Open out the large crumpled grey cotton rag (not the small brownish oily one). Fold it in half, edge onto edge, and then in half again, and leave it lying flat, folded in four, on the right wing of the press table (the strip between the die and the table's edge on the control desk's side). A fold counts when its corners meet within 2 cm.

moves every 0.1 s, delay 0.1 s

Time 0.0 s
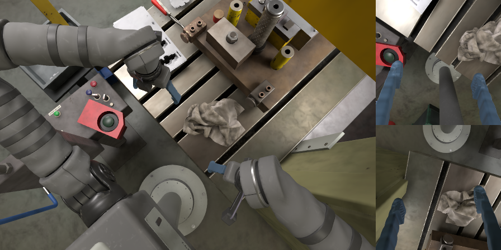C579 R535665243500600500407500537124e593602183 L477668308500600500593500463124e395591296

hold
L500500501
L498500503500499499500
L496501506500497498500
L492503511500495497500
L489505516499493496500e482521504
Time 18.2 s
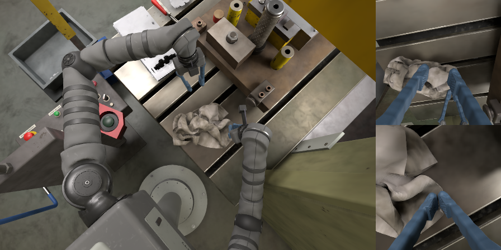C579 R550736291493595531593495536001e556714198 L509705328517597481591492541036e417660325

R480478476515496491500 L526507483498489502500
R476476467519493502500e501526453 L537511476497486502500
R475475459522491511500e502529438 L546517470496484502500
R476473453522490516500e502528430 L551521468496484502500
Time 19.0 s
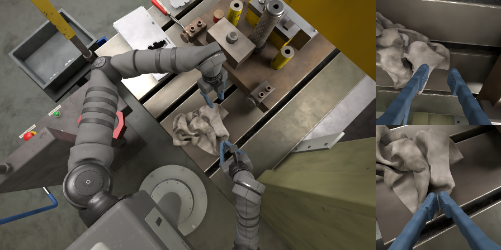C579 R538722271484578561589485542001e557727170 L531713314518596480577499563036e437669326

R495479469497495513500 L519523489499496500500
hold
hold
hold
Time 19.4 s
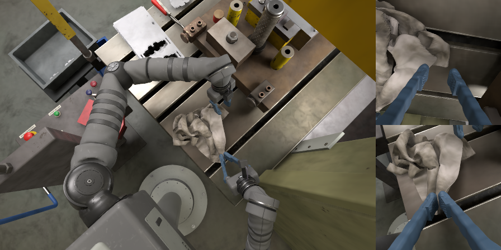C579 R536715260470575559588498547001e565725163 L538721309518596479574500567036e444674324

hold
hold
hold
hold
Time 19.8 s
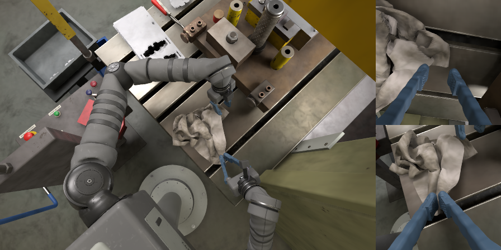C579 R535714259469575558588500548001e566724163 L538721309519596479574500567036e444675324

L510513499499503499500
L519525498497505498500
L523533497496508497500
L520533497496509496500e515521491
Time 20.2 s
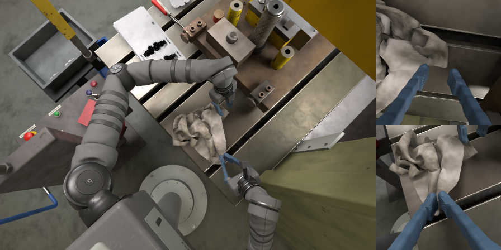C579 R535714259469575558588500548001e566724163 L541725309519596477576500565036e445676323

L513529498
L507525499498504498500
L503520499
L500515500500500499490
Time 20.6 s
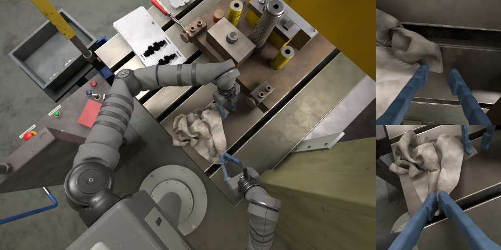C579 R535714259469575558588500548001e566724163 L545734308520594473580500560036e449682321

L500510500
L501508501500500500481
L502508502500500500500
L503508502500500500476
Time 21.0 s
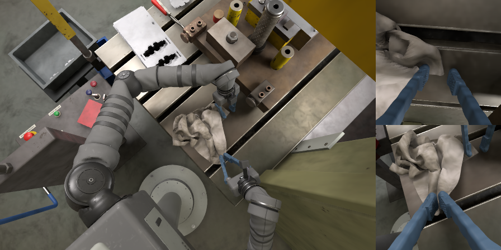C579 R535714259469575558588500548001e566724163 L546736308520594472580501559025e449683320

L503506503
L503506502501500499495
L503506502501500499495
L502505502
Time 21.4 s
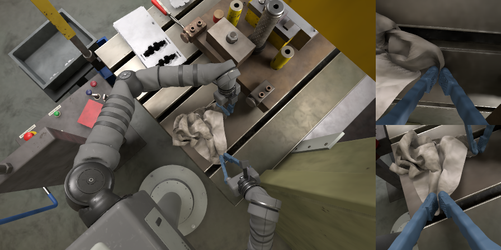C579 R535714259469575558588500548001e566724163 L546736309520594472580500560002e450683320

hold
hold
hold
hold
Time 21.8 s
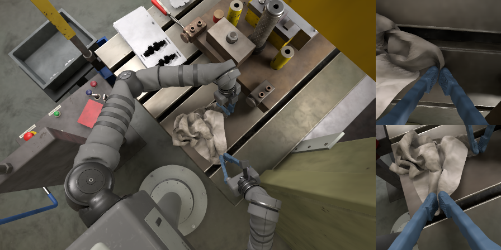C579 R535714259469575558588500548001e566724163 L547736310521594472580500560002e451683320

hold
L500505500
hold
hold
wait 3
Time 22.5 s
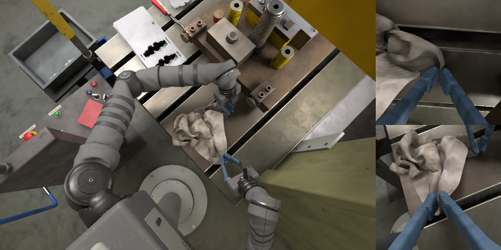C579 R535714259469575558588500548001e566724163 L547736310521594473580500560002e451683320

hold
hold
hold
hold
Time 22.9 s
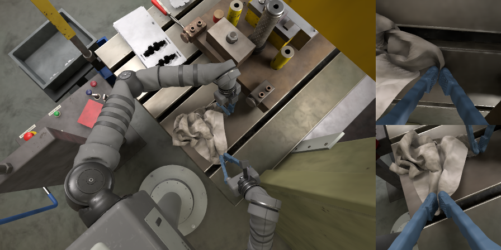C579 R535714259469575558588500548001e566724163 L547736310521594473580500560002e451683320

hold
hold
hold
hold
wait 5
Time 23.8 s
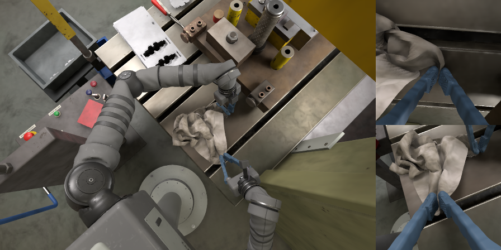C579 R535714259469575558588500548001e566724163 L547736310521594473580500560002e451683320

hold
hold
hold
hold
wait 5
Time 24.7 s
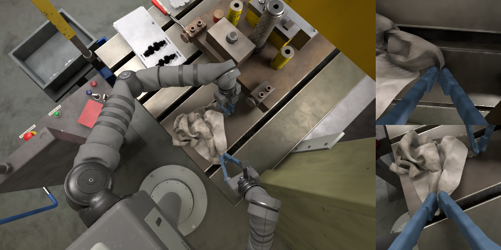C579 R535714259469575558588500548001e566724163 L547736310521594473580500560002e451683320

hold
hold
hold
hold
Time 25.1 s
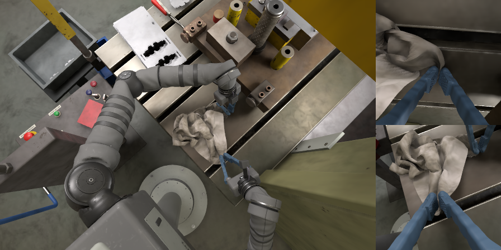C579 R535714259469575558588500548001e566724163 L547736310521594473580500560002e451683320

hold
hold
hold
hold
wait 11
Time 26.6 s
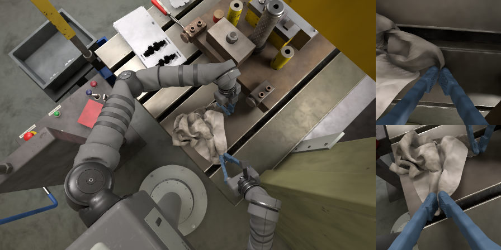C579 R535714259469575558588500548001e566724163 L547736310521594473580500560002e451683320

hold
hold
hold
hold
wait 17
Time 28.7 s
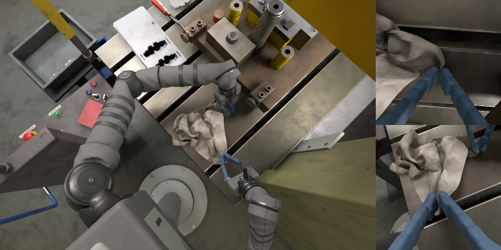C579 R535714259469575558588500548001e566724163 L547736310521594473580500560002e451683320

hold
hold
hold
hold
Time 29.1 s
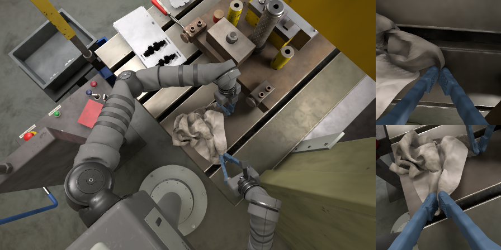C579 R535714259469575558588500548001e566724163 L547736310521594473580500560002e451683320

hold
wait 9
L499503500
R501495498 L497493500503497498500
R502490494499500499500 L495481501507495495500
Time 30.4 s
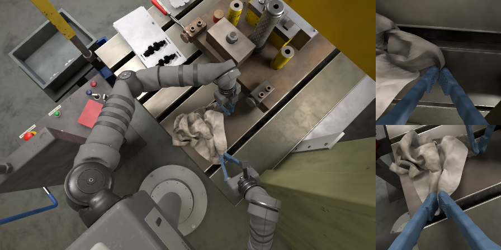C579 R535714259469575558588500548001e566724163 L547736310521594473580500560002e451683320

R502482489498501499500 L493471501512493493500
R502477485497501499500e531477506 L492467501516493491500
R503475485496502499500e533474506 L492471501518493491500
R503477486496502499500 L491478500518493491500
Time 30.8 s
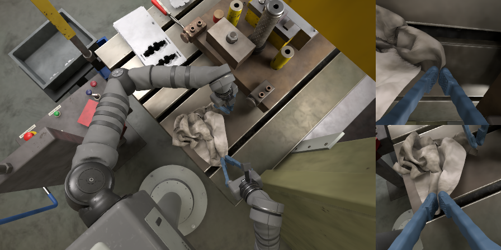C579 R536709256470577557588500547001e572720164 L545729310529595486576486564002e445681322

R502484490 L490488499517493491500
L488497497516494492500
L487504495516494493500
L485509493514494494500
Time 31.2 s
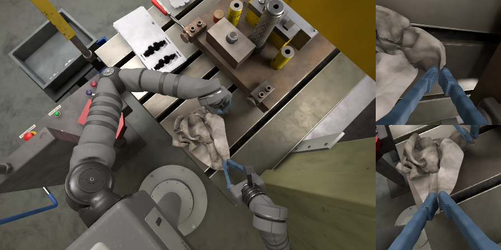C579 R537704253472578555589501545001e580714165 L542725310538592506569467565002e437680322

L485512490510496497500
L484515489504498500500
L485516488500499503500e494507496
L486518489497500506500
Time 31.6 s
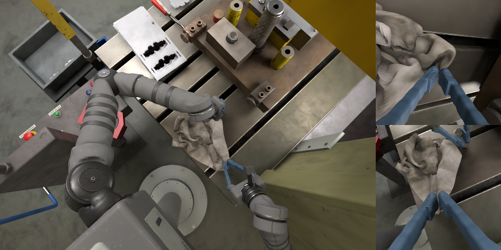C579 R537704253471579555589501545001e580713165 L537728307541590517565458564002e432682321

L487518490493501510500
L490516491489501513500
L493511494490501511500
hold
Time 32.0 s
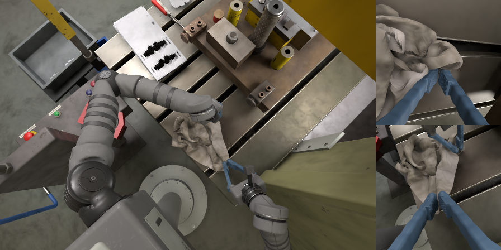C579 R537704253471579555589501545001e580713165 L533734304531594510569470566002e433683321

hold
L499501499
hold
hold
hold
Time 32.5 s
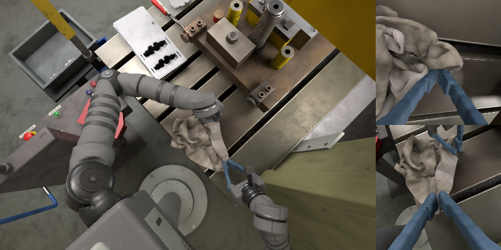C579 R537704253471579555589501545001e580713165 L532735303527596507570475567002e435682321

L500500500499500501512
L501500501495501504500
L503499503491501507519
L504498504490501508500
L504498504490501507507
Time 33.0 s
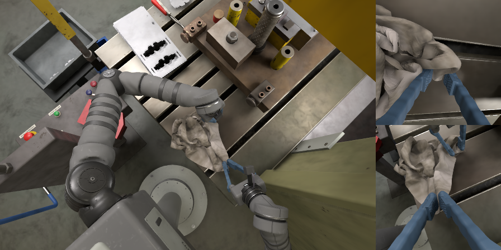C579 R537704253471579555589501545001e580713165 L533735304523597501571482568021e436682321

L504497504492501506500
L504496504493501505504
L506492504494502504500
L507487506496503504504
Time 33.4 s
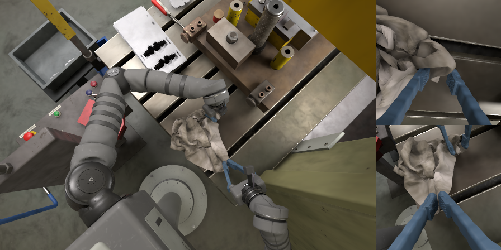C579 R537704253471579555589501545001e580713165 L534734305517598492573493568032e441680322

L508479507496503504500
L508475507497503504500
L506479505
L503487503
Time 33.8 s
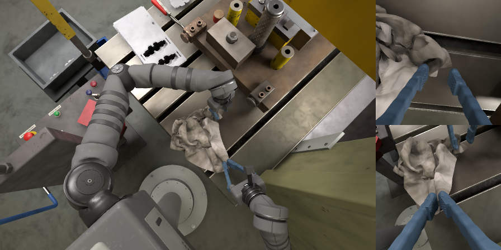C579 R537704253471579555589501545001e580713165 L536728307512598488575499566036e446676323

hold
hold
hold
hold
hold
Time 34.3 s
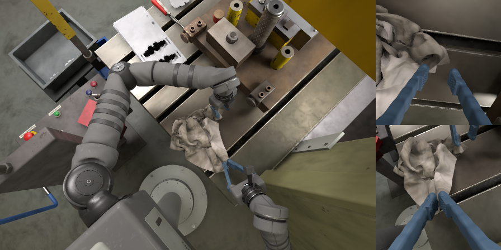C579 R537704253471579555589501545001e580713165 L537726307511599487576500565036e447674324

L510506509500495500497
L517513515500490500500
L517519515500490500500
L510522508500493500500e506515494
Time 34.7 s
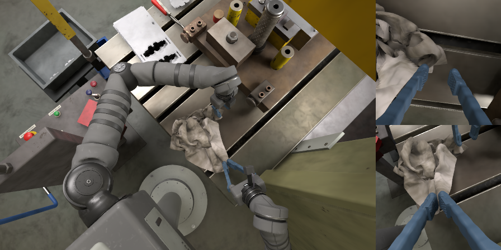C579 R537704253471579555589501545001e580713165 L539727309512599487573500568036e449675324

L501522501
L497521496
L497518496
L497516497500500499492
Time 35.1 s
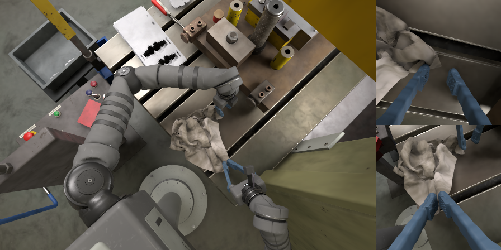C579 R537704253471579555589501545001e580713165 L541734311512599488569501573033e450679322

L499511499
L500507501500500500492
L501507502
L502506503500500500491
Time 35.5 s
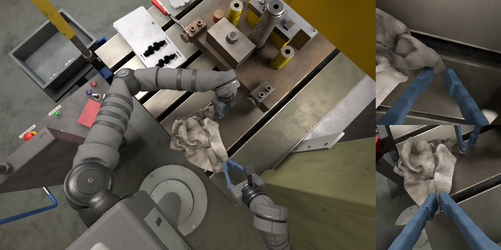C579 R537704253471579555589501545001e580713165 L540736310513598488569500573017e449681321

L502506503
L502505502500500500495
L502505503
L502504502
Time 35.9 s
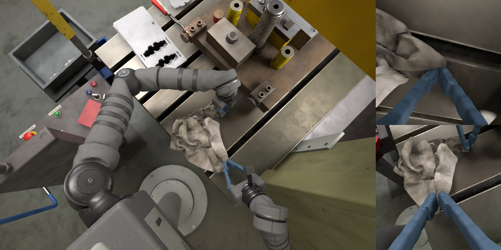C579 R537704253471579555589501545001e580713165 L541737311512598488569501573000e450681321

L502504502
hold
hold
hold
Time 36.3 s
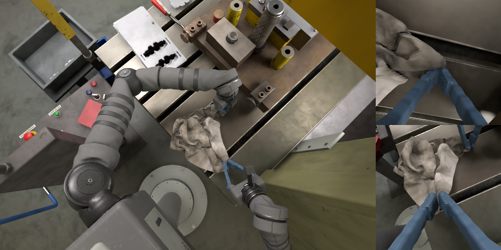C579 R537704253471579555589501545001e580713165 L542737311512598488569501573000e451680321

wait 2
L499497499501500499509
L498489499500500499524
L497482498500501500500
L496477498500501500536
L496477498500502500500
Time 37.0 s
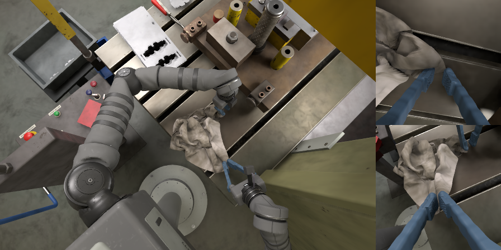C579 R537704253471579555589501545001e580713165 L541735311513598488569500573024e450679322

L495478498500502500516
L495479499500502500500
L495481500500502500500
L496487500
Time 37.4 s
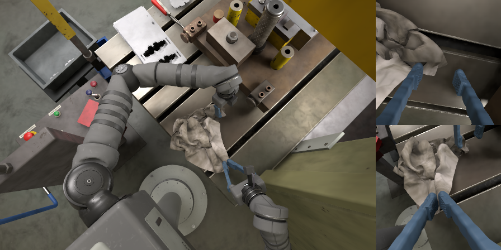C579 R537704253471579555589501545001e580713165 L540728310513598488570500571056e449675323

hold
hold
hold
hold
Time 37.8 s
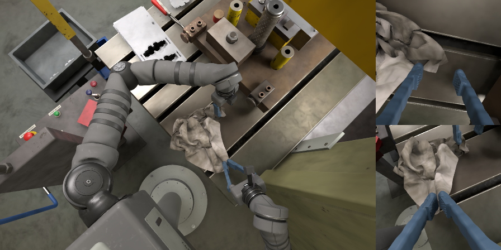C579 R537704253471579555589501545001e580713165 L539724310513598488571500570056e449673324

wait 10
L501503499499501501486
L502506499499502502471
L503509498499502503500
L502511499499502503460
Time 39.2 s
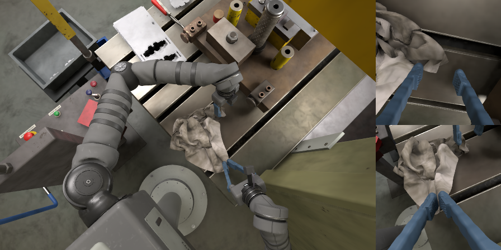C579 R537704253471579555589501545001e580713165 L539725310511598487572501570056e449674324

L502514499499502503460
L501516499499502503477e507508496
L501520499499502502500
L500523499
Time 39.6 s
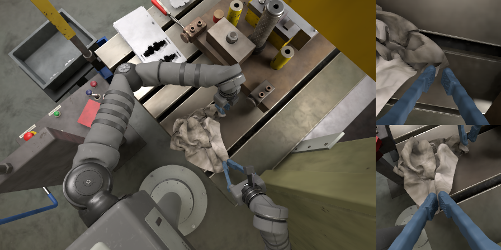C579 R537704253471579555589501545001e580713165 L540729310508599485573504568012e452674323

L500523500
L500521499500500500511
L498514498
L496507497500500500522
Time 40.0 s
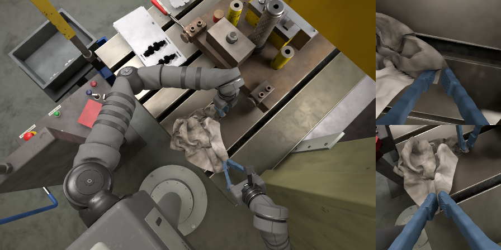C579 R537704253471579555589501545001e580713165 L540736310507599485574505567012e452678322

L494504495
L493504494500500500533
L493505494
L492507494500500500512
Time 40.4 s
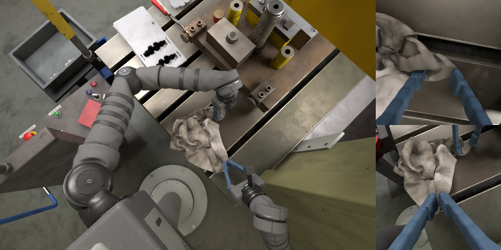C579 R537704253471579555589501545001e580713165 L539736308508599486574504567045e451679322

L491507492500500500500
L492507494
L493507494
L495504496
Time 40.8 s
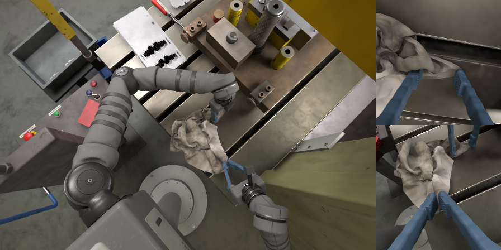C579 R537704253471579555589501545001e580713165 L537736307509599488574501567057e448679322

L497494498
L498482499
L501473502499499500500
L505470506500498499500
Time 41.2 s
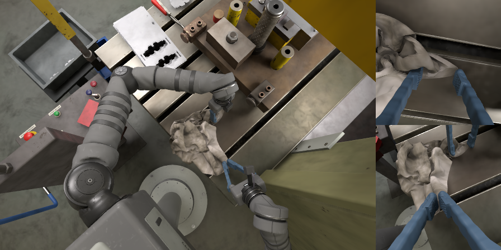C579 R537704253471579555589501545001e580713165 L536734306509599487574503567056e448678322

L508475511500497498500
L510481515500497497500
L508488512
hold
